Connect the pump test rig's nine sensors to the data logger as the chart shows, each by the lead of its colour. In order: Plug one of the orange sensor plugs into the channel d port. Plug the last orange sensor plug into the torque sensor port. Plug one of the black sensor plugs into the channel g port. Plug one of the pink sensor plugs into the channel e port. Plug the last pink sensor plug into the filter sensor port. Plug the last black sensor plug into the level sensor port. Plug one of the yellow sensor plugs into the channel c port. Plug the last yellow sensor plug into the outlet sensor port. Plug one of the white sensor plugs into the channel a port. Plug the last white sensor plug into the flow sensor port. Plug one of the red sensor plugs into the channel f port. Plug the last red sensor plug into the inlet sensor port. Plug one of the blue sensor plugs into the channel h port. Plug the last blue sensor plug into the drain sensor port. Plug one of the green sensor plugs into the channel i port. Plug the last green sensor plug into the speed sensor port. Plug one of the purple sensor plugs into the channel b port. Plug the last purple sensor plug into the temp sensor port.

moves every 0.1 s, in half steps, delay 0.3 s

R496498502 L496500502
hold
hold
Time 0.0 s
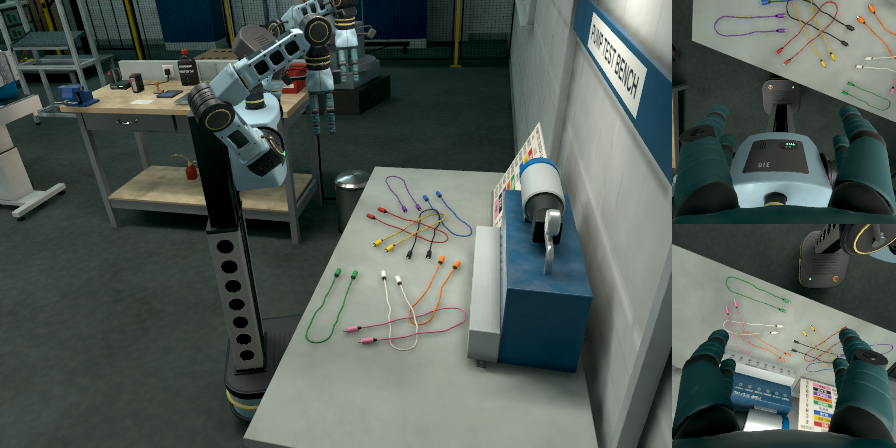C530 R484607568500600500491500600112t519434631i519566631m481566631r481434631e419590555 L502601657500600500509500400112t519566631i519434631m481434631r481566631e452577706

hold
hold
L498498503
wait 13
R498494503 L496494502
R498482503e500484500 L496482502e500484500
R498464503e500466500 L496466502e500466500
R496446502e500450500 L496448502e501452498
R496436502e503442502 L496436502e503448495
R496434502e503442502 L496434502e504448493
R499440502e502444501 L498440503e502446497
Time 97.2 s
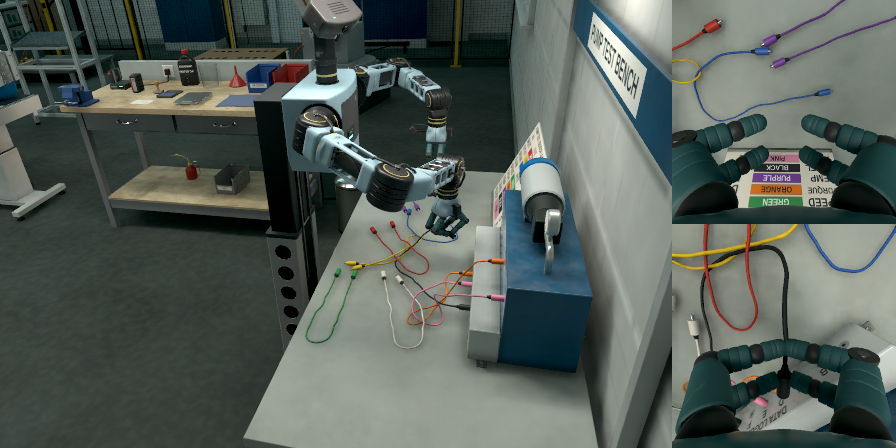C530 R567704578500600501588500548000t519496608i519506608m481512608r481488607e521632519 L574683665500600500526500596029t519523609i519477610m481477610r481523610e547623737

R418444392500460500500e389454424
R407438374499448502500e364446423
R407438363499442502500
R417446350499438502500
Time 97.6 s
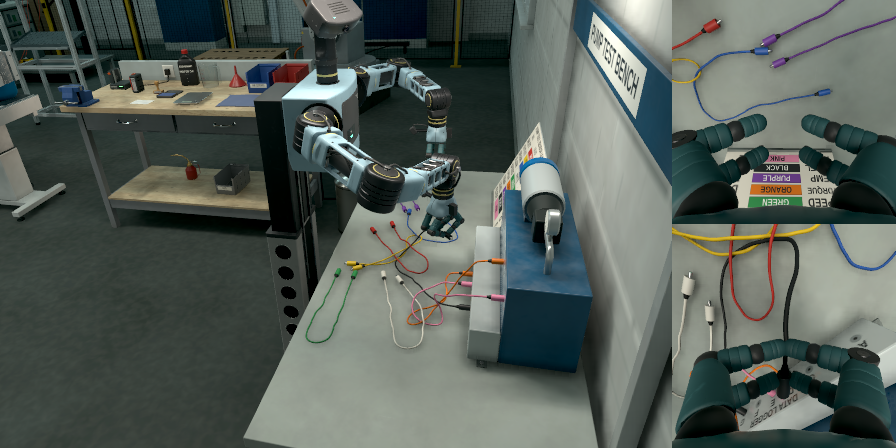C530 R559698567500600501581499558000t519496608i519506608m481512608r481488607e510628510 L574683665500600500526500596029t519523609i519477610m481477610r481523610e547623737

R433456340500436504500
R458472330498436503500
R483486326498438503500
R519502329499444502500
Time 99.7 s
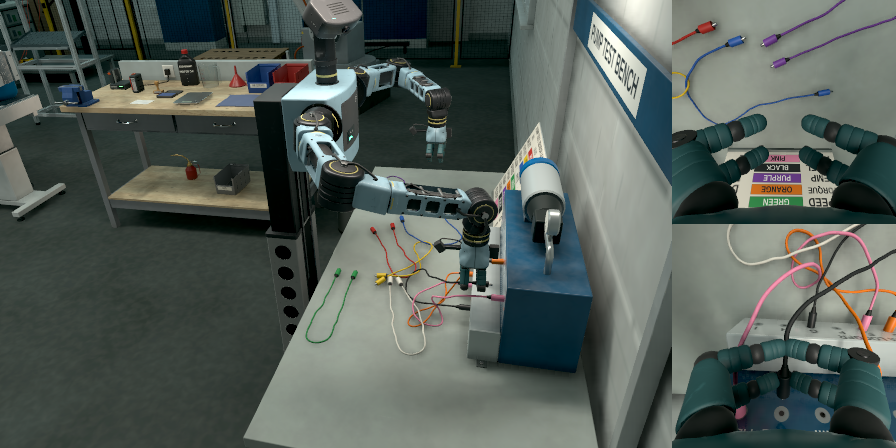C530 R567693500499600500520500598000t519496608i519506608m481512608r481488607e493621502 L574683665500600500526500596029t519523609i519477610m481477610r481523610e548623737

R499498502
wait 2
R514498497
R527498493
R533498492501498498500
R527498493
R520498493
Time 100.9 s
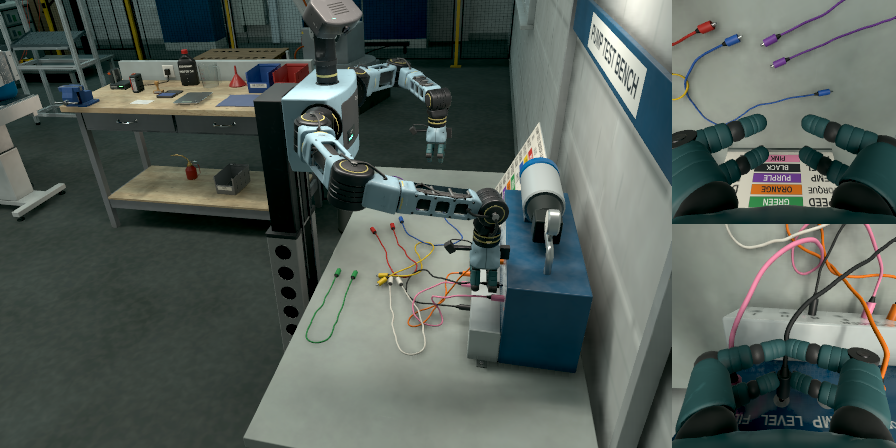C530 R574693498499600501519499598000t519496608i519506608m481512608r481488607e499622504 L574683665500600500526500596029t519523609i519477610m481477610r481523610e548623737

R529500494
hold
hold
R507498500
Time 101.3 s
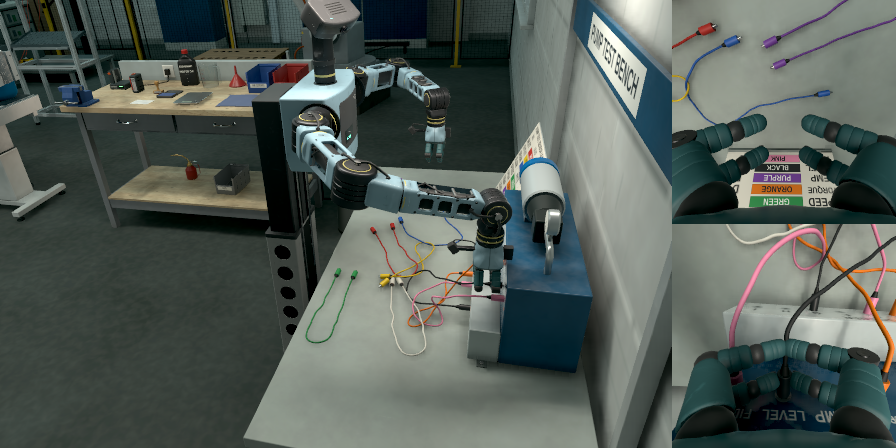C530 R576693498499600501519499598000t519496608i519506608m481512608r481488607e502623505 L573683665500600500526500596029t519523609i519477610m481477610r481523610e548623737

R499500502m500480482
R496500502
hold
hold
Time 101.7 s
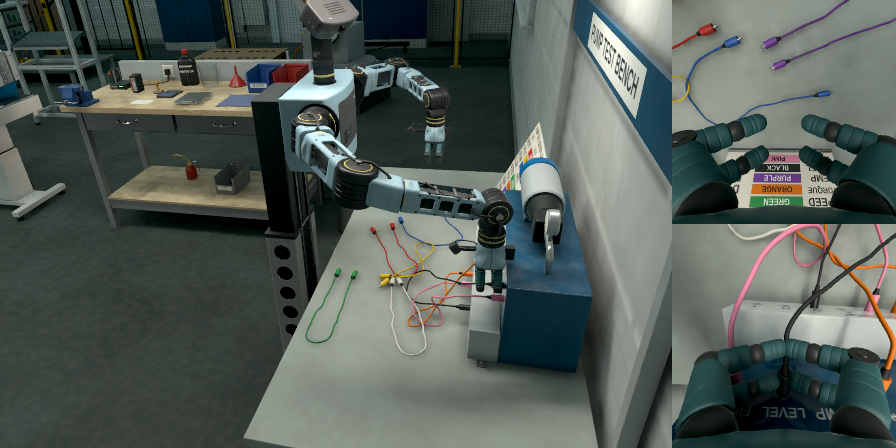C530 R576693498500600500519500598000t519496608i519506608m481512608r481488607e502623505 L573683665500600500526500596029t519523609i519477610m481477610r481523610e548623737

hold
R501498503
hold
R499498502500500500500
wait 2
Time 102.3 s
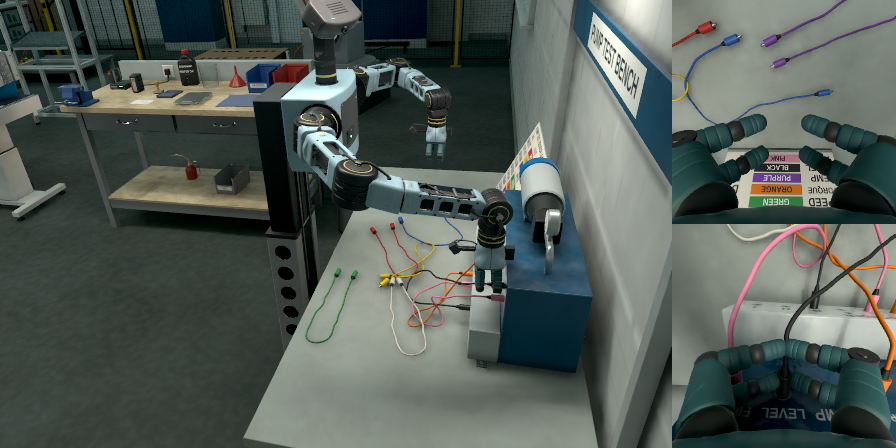C530 R576693498500600500519500598000t519496608i519506608m481512608r481488607e501622505 L574683665500600500526500596029t519523609i519477610m481477610r481523610e548623737

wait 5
Rt500512489i500482482m500481483r500518485
Rt500504494i500489489m500487489r500511491
Rt500491500i500505498m500500498r500499499
Rt500484501i500515501m500510501r500490502
Rt500483502i500518502m500511501r500489502
Ri500517501m500511501r500489502
Ri500507501m500505501r500495501
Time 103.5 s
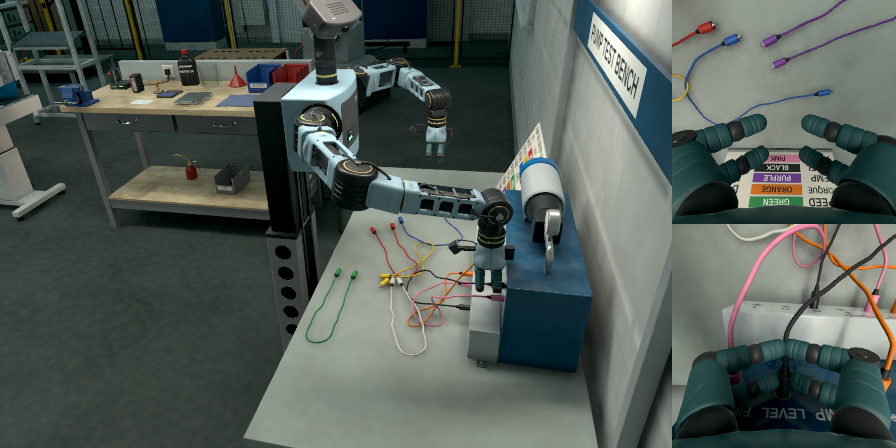C530 R576693498500600500520500598000t519492607i519508607m481513608r481487607e501622505 L574683665500600500526500596029t519523609i519477610m481477610r481523610e547623737

Rt500499500i500501500m500501500
R495494501r500501500
R485472505
R468450511499500502500
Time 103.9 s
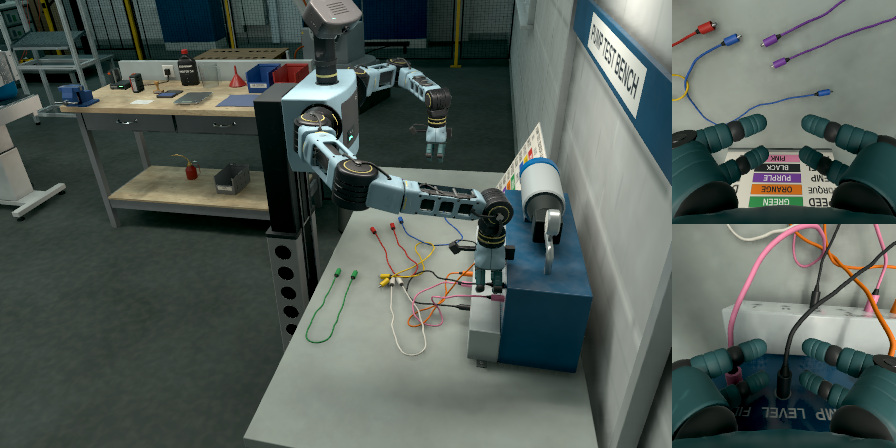C530 R576693498500600500520500598031t519477609i519524609m481523609r481477609e501622505 L574683665500600500526500596029t519523609i519477610m481477610r481523610e547623737

R428444522499502502500
R390454532499506502500
R359476532502516501500
R347500522502526501500
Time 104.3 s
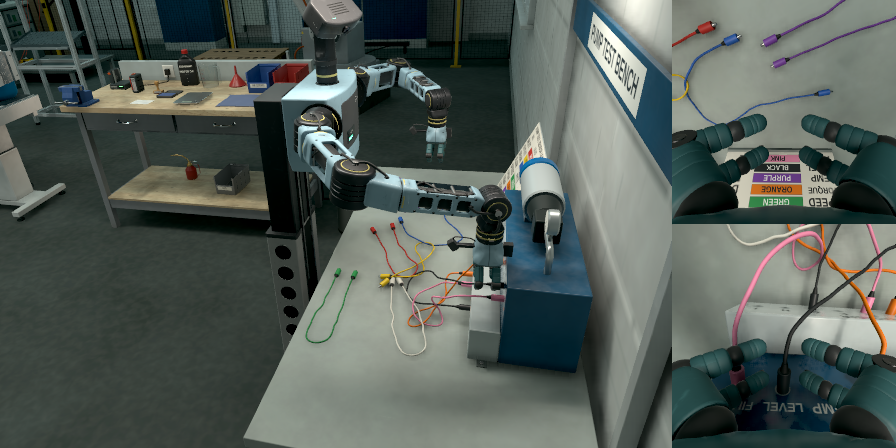C530 R573688499500600500520500598030t519477609i519523609m481523609r481477609e496620503 L574683665500600500526500596029t519523609i519477610m481477610r481523610e547623737

R350530496502534501500
R364558467502540504500
R384580440502542504500
R404596426502540504500
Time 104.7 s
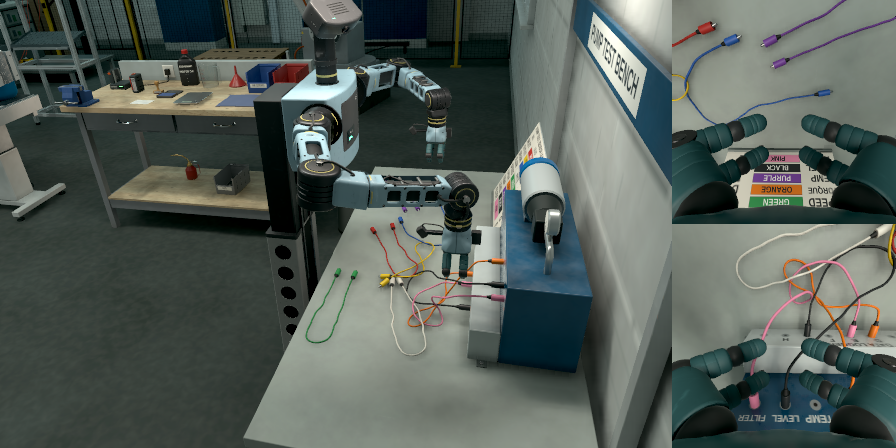C530 R552685503500600499529500596030t519477609i519523609m481523609r481478609e473619500 L574683665500600500526500596029t519523609i519477610m481477610r481523610e547623737

R423610426501534503500
R439616438499526502500
R458606458497516501500
R476586478498508499500
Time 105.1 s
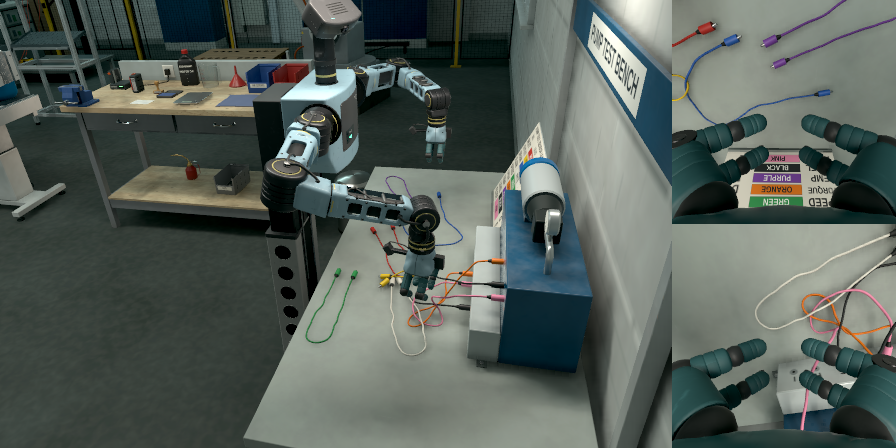C530 R533698493499600501550500587030t519477609i519523609m481523609r481478609e462619501 L574683665500600500526500596029t519523609i519477610m481477610r481523610e548623737

R488554493
hold
hold
hold
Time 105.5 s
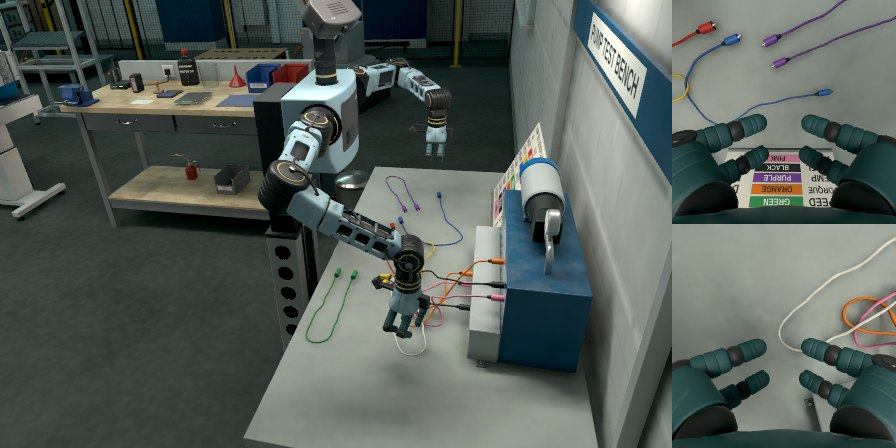C530 R527715486498600501558500582029t519477609i519523609m481523609r481478609e464621501 L574683665500600500526500596029t519523609i519477610m481477610r481523610e548623737

hold
hold
hold
hold
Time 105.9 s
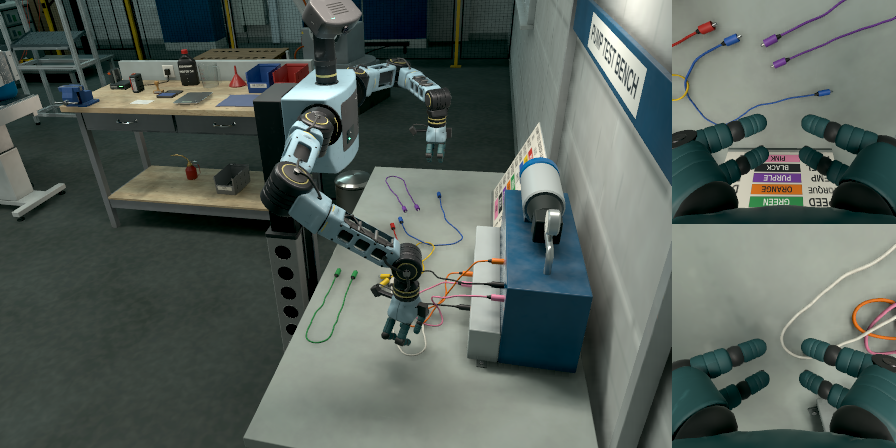C530 R527717486499600501558500582029t519477609i519523609m481523609r481478609e465621501 L574683665500600500526500596029t519523609i519477610m481477610r481523610e548623737

hold
R501498503
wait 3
R498500503500504500500t500501500i500499500m500499500r500501500
R495502513500516500500t500505500i500495500m500495500r500505500
R490504524500532500500
R487508537500554500500t500503500i500497500m500497500r500502500
R485510549498570499500t500504498i500494497m500494497r500506497
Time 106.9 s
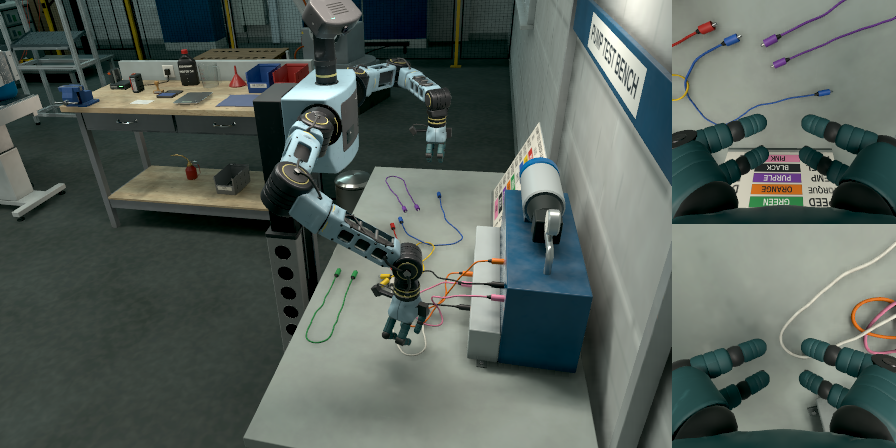C530 R527717486499600501560500580027t519479609i519522609m481522609r481479609e465621501 L574683665500600500526500596029t519523609i519477610m481477610r481523610e548623737

R483514555498582499500t500501500i500499500m500499500r500501500
R481516554500586500500t500504498i500494497m500494497r500506497
R483530551500582500500t500500501i500501501m500501501r500499501
R485546545500574500500t500499501
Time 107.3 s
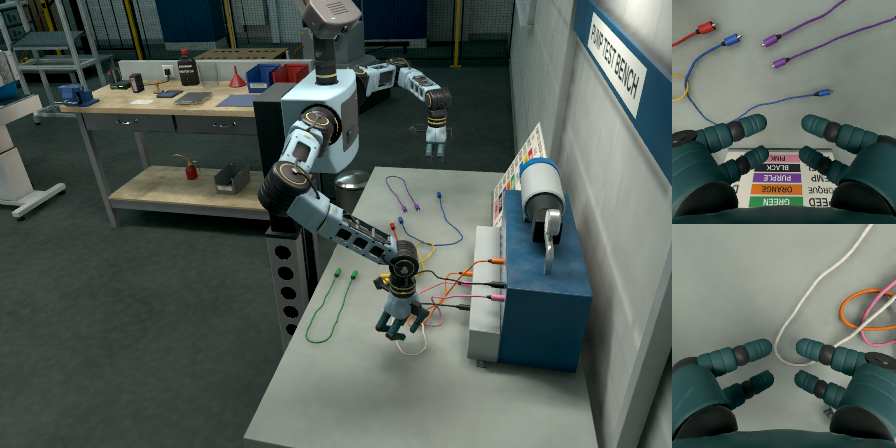C530 R525719493499600500583501555017t519483608i519516608m481516608r481484608e463620501 L574683665500600500526500596029t519523609i519477610m481477610r481523610e548623737

R490560532500552500500m500502502
R494562517
R496544507
hold
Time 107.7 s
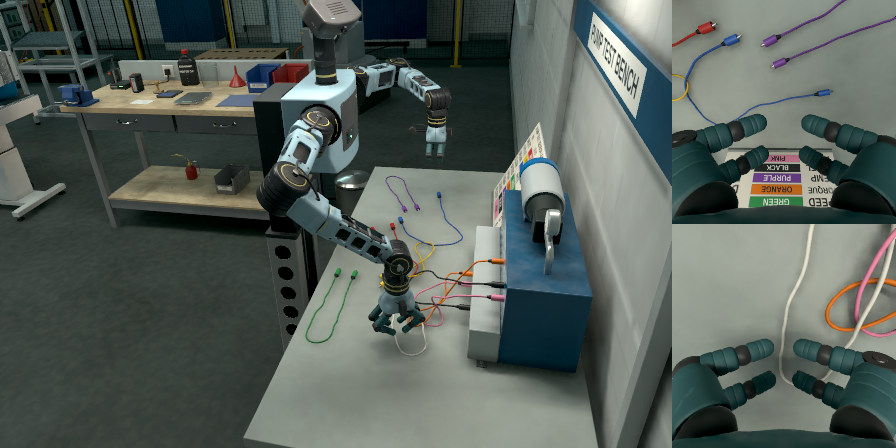C530 R522726500499600500599501515017t519483609i519517608m481516608r481484608e464622501 L574683665500600500526500596029t519523609i519477610m481477610r481523610e548623737

R496506502
hold
Rm500501501
hold
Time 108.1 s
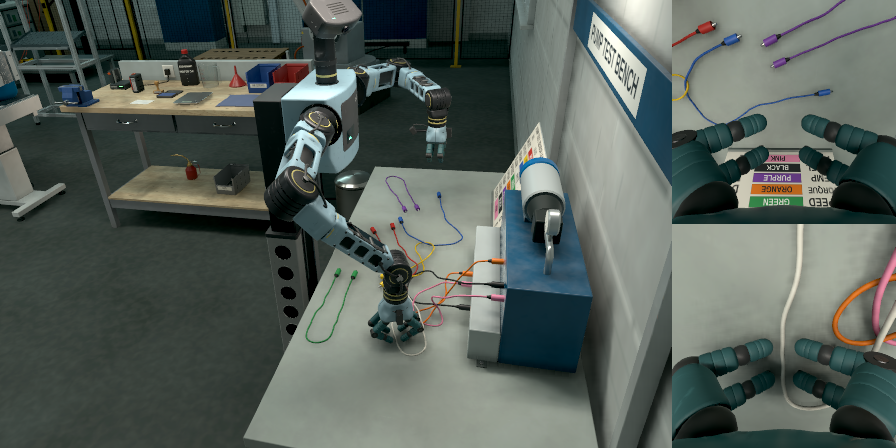C530 R522731501499600501599501511018t519483609i519517609m481516609r481483608e467624501 L574683665500600500526500596029t519523609i519477610m481477610r481523610e548623737

Rt500505501i500496501m500496501r500504501
hold
Rt500505500i500495500r500504500
Rt500505500i500495500m500495500r500505500
Rt500505500i500495500m500495500r500505500
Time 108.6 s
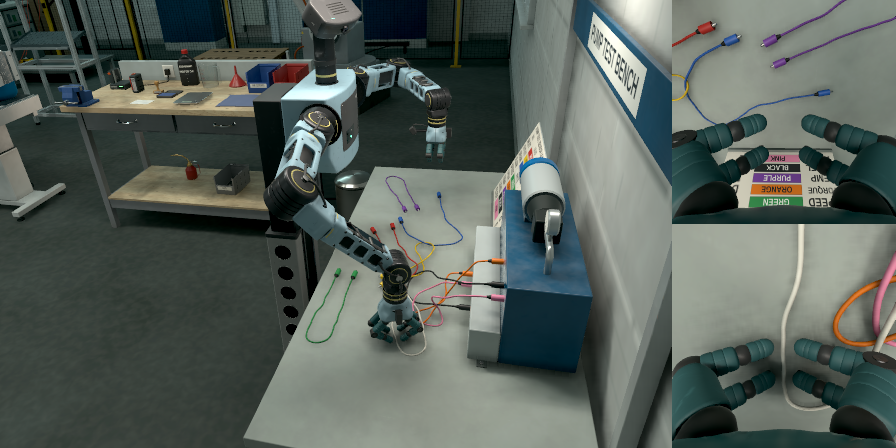C530 R522731501499600501599501511012t519487609i519515609m481514609r481485609e467624501 L574683665500600500526500596029t519523609i519477610m481477610r481523610e548623737

Rt500505500i500495500
Rt500505501i500495501m500496501r500504501
Rt500505501i500496501m500496501r500504501
Rt500505500i500495500m500496500r500504500
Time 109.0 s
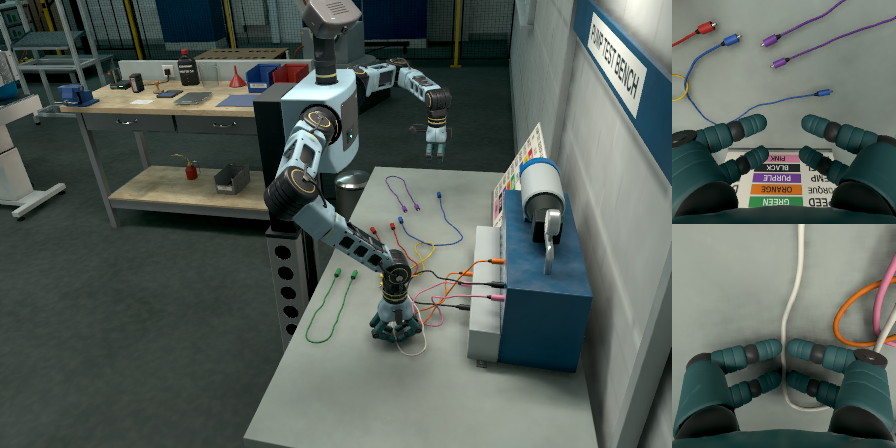C530 R522731501499600501599501511002t519492609i519510609m481509608r481490608e467624501 L574683665500600500526500596029t519523609i519477610m481477610r481523610e548623737

Rt500505500m500495500r500505500
Rt500501499i500499499m500494499r500506499
hold
Rt500502498i500498498m500498498r500502498
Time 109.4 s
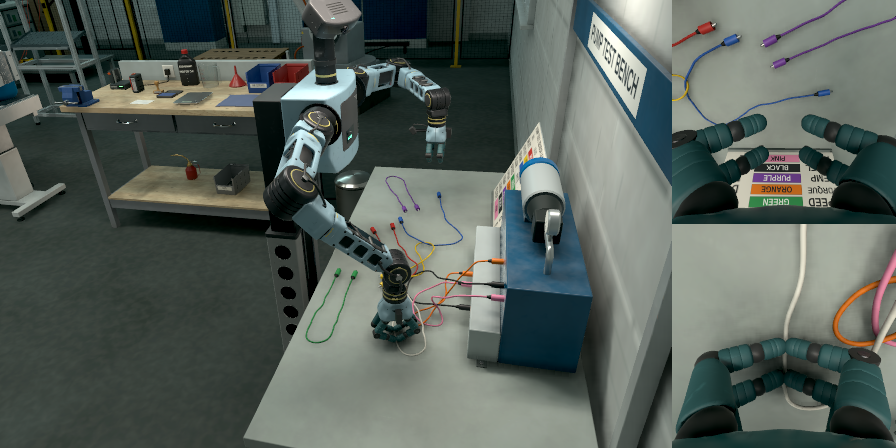C530 R522731501499600501599500511000t519495611i519508611m481507610r481493610e467624501 L574683665500600500526500596029t519523609i519477610m481477610r481523610e548623737

Rt500508494i500490492m500491492r500510492
Rt500512489i500482484m500483484r500517484
Rt500515485i500478478m500479478r500521478
R493498496500492500500
R483490490500478500500
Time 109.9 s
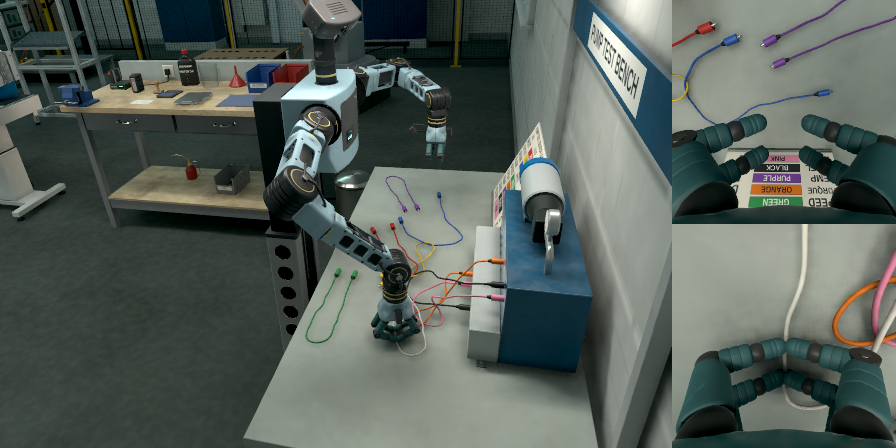C530 R522731501499600500599501511000t519496610i519508610m481506610r481494610e467624501 L574683665500600500526500596029t519523609i519477610m481477610r481523610e548623737

R470486480501460498500
R461484472501442498500
R455490466500430500500
R453494462500424500500
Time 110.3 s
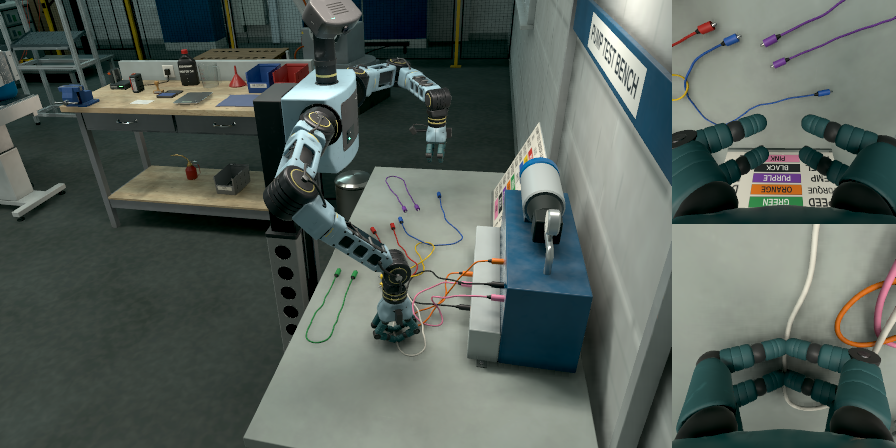C530 R521731500499600500598501517000t519496609i519508609m481506609r481494609e465623501 L574683665500600500526500596029t519523609i519477610m481477610r481523610e548623737

R452498459500422500500
R451498457500422500500
R453500458500422500500 L499500502
R453502458500422500500
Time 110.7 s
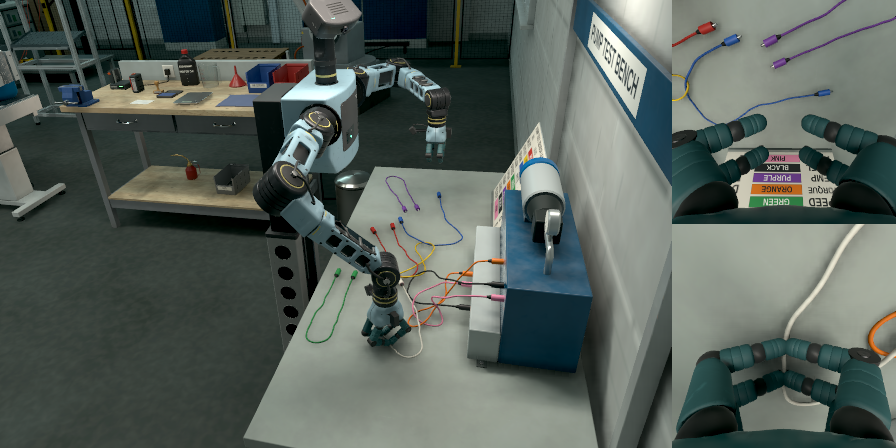C530 R514729494500600501585500553000t519496609i519507609m481505609r481494609e460620502 L574683665500600500526500596029t519523609i519477610m481477610r481523610e548623737

R455506459499426502500
R461510460499430502500
R468510467499446502500
R481506481500466500500
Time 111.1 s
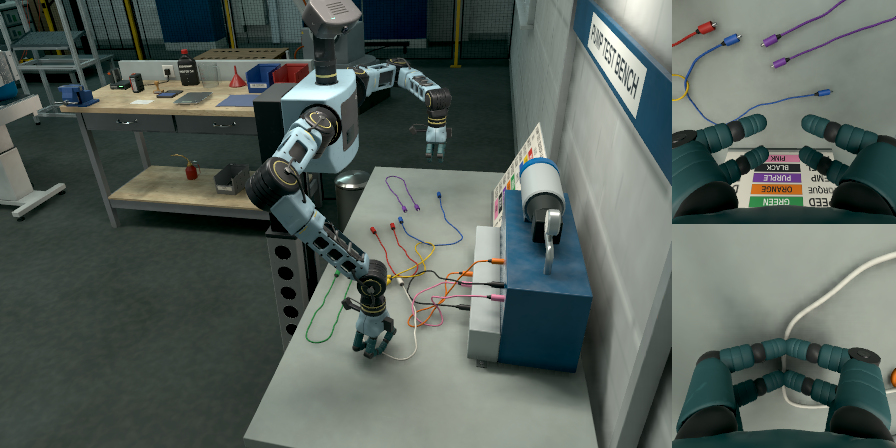C530 R507729488500600501558499581000t519496609i519507609m481505609r481494609e457618502 L574683665500600500526500596029t519523609i519477610m481477610r481523610e548623737

R491502492
hold
hold
hold
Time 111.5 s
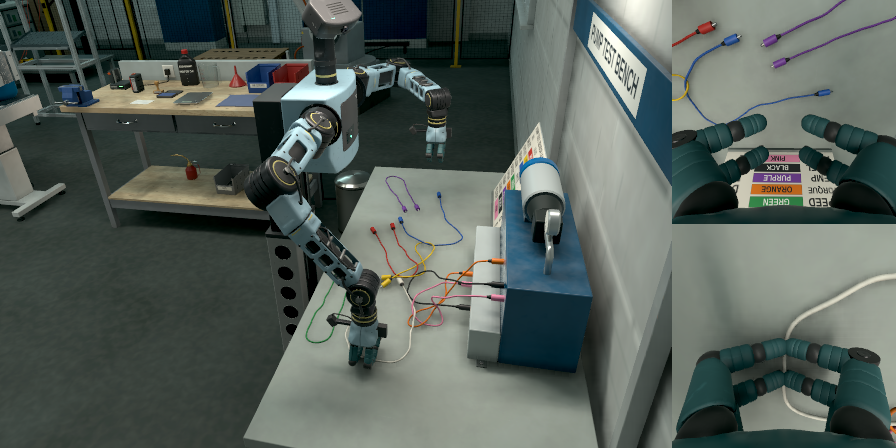C530 R502731482499600501527500596000t519496609i519507609m481505609r481494609e457618502 L574683665500600500526500596029t519523609i519477610m481477610r481523610e548623737

R499470502t500514486i500480479m500480479r500520479 L489514491500506500500
R501436503t500507491i500486486m500487486r500513486 L482528480500514500500
R510394511t500493497i500502496m500503496r500497496e443464522 L479534480500534500500
R520368521t500484500i500514500m500515500r500485500e437464527 L484530488500554500500
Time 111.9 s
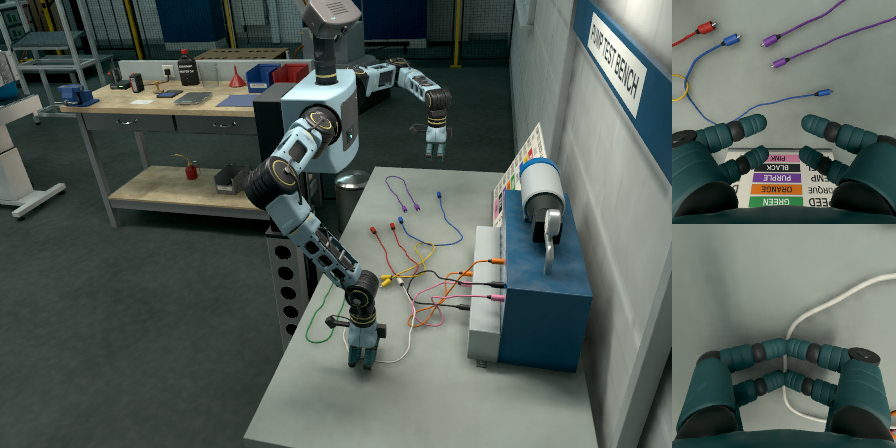C530 R502731482499600501526500596000t519496609i519507609m481505609r481494609e456618502 L574683665500600500526500596029t519523609i519477610m481477610r481523610e548623737

R540358543t500485500i500517501m500518500r500483500 L490522497500572500500
R559362561500500500500t500486502r500484502 L494518499500580500500
R580380581t500494501i500507501m500508501r500493501 L498516499500582500500
R596396593m500502500 L499516497500582500500
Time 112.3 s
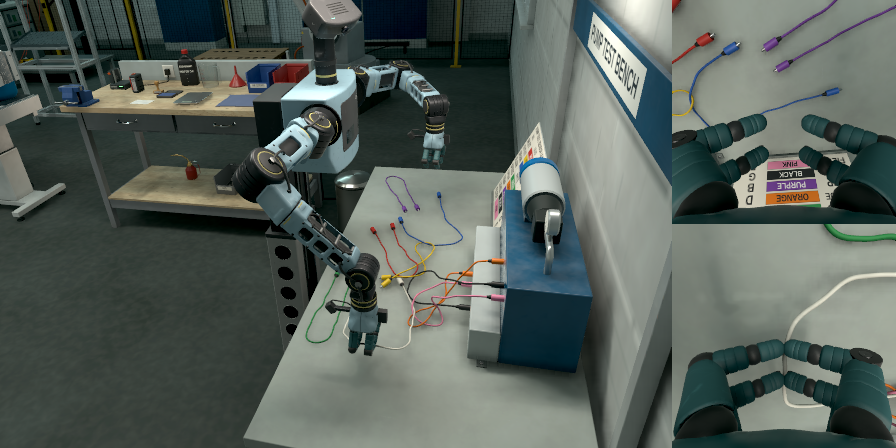C530 R504714484499600500526500596010t519487608i519512607m481512608r481488608e447611506 L571688662500600500545500589029t519523609i519477610m481477610r481523610e550625735

R602410599501500498500 L502514497500582500500
R600420597 L502514497500584500500
R584432585 L502512497500584500500
R566448568 L503512495500584500500
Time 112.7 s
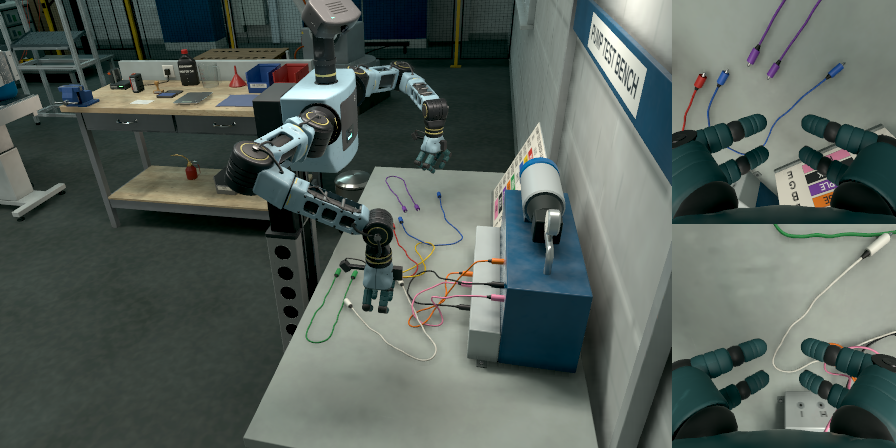C530 R517695496499600500527501596029t519477609i519523609m481523609r481477609e448611506 L571691661500600500581500559029t519523609i519477610m481477610r481523610e551626734

R541466544 L502512492500582500500
L502512492500582500500
R505494510 L502514489500582500500
L503514488500584500500e514500488
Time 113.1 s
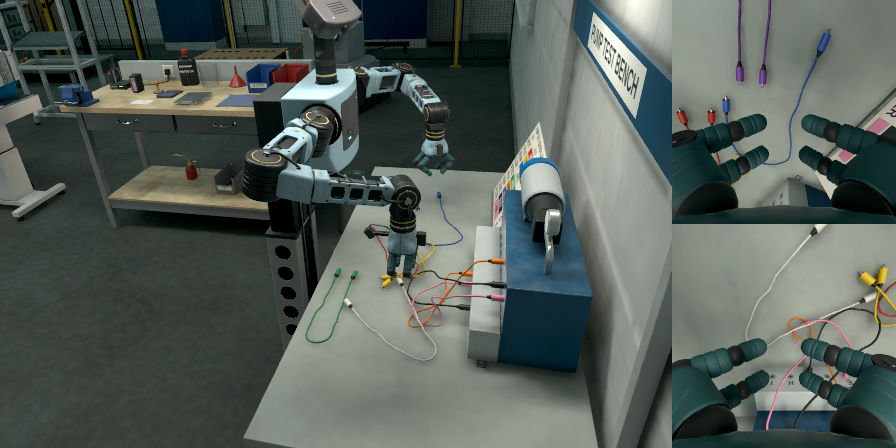C530 R530684509500600500527500596029t519478609i519523609m481523609r481477609e456614503 L572693660500600501599500515029t519523609i519477610m481477610r481523610e552627733

L502514485498584499500e516496484
L503514483498584499500e516498484
L501516482499582497500
L498518480501582498500
